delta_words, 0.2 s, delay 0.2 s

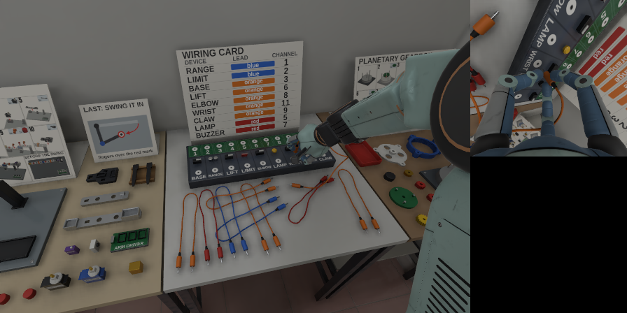R 201 506 527, -19 82 53, -20 -56 80, 13, tips 0 -19 147, 12 4 145, -11 3 144. Base. Camera 598, 0 72 70, 100 0 0

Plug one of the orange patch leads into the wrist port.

R down 9 away 1 tipright 1 close 13t500500500i488499495m512499494
